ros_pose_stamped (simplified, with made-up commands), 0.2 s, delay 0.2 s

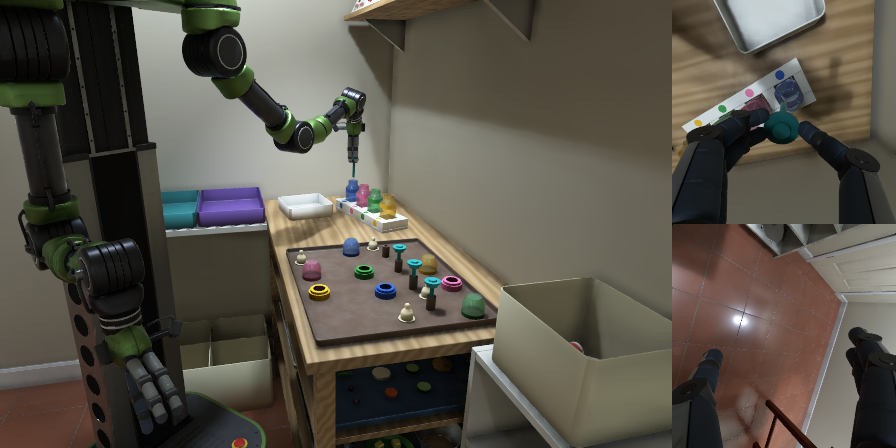R 470 -319 856, 66 -17 -73, 71 -18 68, 126, tips 0 -75 146, 12 74 147, -12 74 147. L 90 905 1017, 0 -1 -100, -44 90 -1, 30, tips 0 23 146, 12 -23 146, -12 -25 147. Base. Camera 994 -642 1350, -51 80 -32, 84 54 0
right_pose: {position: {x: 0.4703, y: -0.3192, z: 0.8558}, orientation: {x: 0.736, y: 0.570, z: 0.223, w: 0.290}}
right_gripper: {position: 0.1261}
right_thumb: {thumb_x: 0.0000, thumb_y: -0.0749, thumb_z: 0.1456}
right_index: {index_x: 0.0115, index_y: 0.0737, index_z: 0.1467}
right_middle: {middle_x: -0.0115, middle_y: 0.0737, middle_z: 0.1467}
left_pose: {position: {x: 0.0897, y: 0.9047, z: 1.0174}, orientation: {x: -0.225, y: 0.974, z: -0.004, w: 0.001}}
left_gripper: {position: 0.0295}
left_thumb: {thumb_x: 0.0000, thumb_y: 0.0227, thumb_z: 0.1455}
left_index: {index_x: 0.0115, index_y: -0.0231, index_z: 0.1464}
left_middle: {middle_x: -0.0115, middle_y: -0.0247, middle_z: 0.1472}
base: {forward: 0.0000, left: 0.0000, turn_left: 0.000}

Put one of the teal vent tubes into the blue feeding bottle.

right_pose: {position: {x: 0.4706, y: -0.3196, z: 0.8555}, orientation: {x: 0.736, y: 0.570, z: 0.223, w: 0.290}}
right_index: {index_x: 0.0115, index_y: 0.0736, index_z: 0.1468}
right_middle: {middle_x: -0.0115, middle_y: 0.0736, middle_z: 0.1468}
left_pose: {position: {x: 0.0826, y: 0.9140, z: 1.0084}, orientation: {x: -0.228, y: 0.974, z: 0.001, w: 0.002}}
left_gripper: {position: 0.0146}
left_thumb: {thumb_x: 0.0000, thumb_y: 0.0120, thumb_z: 0.1426}
left_index: {index_x: 0.0115, index_y: -0.0163, index_z: 0.1445}
left_middle: {middle_x: -0.0115, middle_y: -0.0139, middle_z: 0.1449}
base: {forward: 0.0000, left: -0.0001, turn_left: 0.000}
